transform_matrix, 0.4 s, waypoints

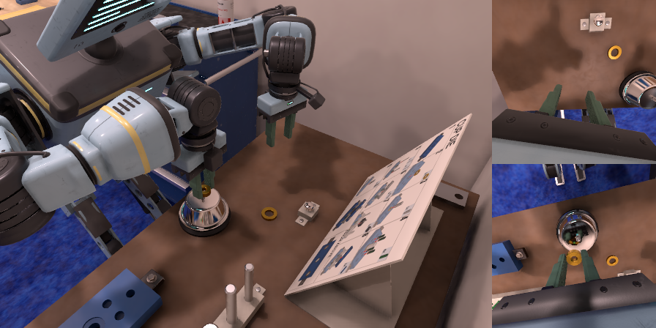R 463 -54 121, 0 0 -100, 0 100 0, 27. L 510 175 136, -1 0 -100, -29 -96 0, 46. Base. Camera 836 -423 638, -44 61 -66, 81 58 0
right matrix: -1.000 0.003 0.001 0.463 0.003 1.000 -0.004 -0.054 -0.001 -0.004 -1.000 0.121; gripper: 0.027
left matrix: 0.957 -0.291 -0.006 0.510 -0.291 -0.957 0.000 0.175 -0.006 0.002 -1.000 0.136; gripper: 0.046
base: 0.000 0.000 0.000

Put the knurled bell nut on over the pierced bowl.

right matrix: -1.000 0.004 -0.002 0.444 0.004 1.000 -0.003 -0.040 0.002 -0.003 -1.000 0.110; gripper: 0.000
